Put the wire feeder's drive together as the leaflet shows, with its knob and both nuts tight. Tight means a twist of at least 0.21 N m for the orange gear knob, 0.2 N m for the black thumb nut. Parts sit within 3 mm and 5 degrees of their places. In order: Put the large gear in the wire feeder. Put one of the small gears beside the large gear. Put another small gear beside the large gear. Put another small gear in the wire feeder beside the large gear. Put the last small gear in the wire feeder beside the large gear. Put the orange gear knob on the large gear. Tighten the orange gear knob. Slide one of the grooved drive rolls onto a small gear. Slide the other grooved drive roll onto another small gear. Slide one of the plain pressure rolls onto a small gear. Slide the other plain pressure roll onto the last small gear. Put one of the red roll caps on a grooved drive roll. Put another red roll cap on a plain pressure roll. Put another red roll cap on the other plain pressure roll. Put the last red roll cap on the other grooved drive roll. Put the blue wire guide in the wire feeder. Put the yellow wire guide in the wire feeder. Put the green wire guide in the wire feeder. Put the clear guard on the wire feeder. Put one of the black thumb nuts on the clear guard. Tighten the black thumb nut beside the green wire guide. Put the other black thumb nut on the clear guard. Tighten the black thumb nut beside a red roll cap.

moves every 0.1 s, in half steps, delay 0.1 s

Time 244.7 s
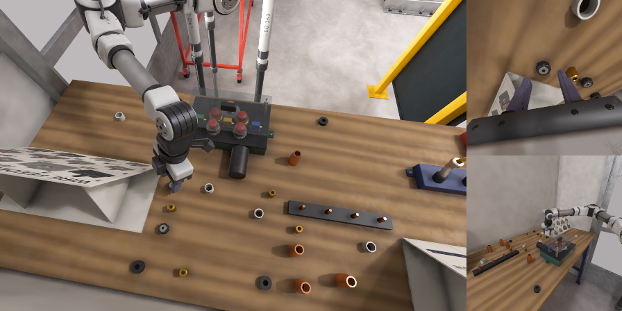C563 R455648302472594480559500419046e419582387

R500530500
R500518500
hold
hold
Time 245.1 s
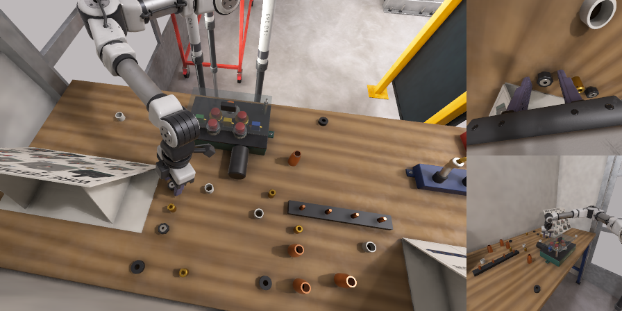C563 R455652302472594480559500419046e418584387

R500498500500500500469
hold
hold
hold
hold
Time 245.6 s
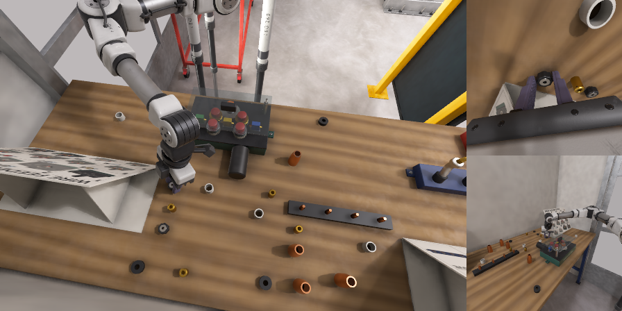C563 R456652302472594480559500419026e418584387

hold
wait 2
R502478508
R505454520500498500500
R511440542500488500500
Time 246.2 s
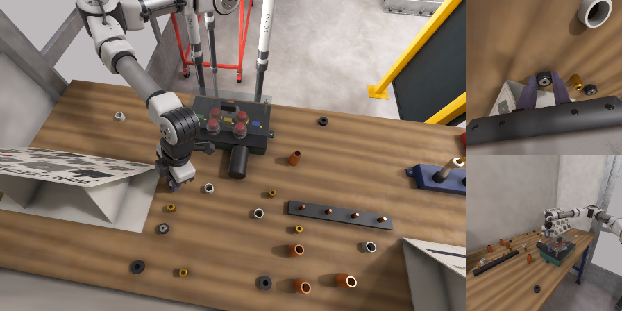C563 R456647304472594479560500420026e418581389

R516440560500478500500
R518440568502474500500e472472553
R520442571502472500500
R522444573502470500500
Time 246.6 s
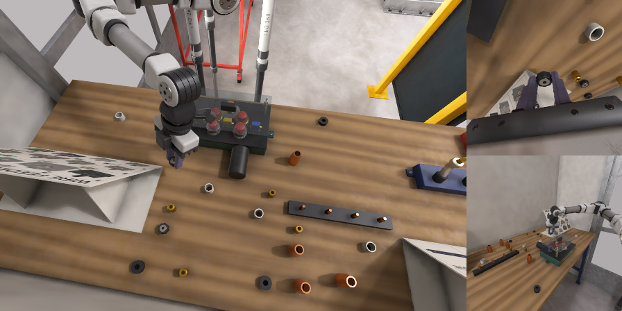C563 R459635316476594475571500430026e413576397

R520444575500470500500
R520444575500470500500
R522446575502470500500
R522452571502472502500
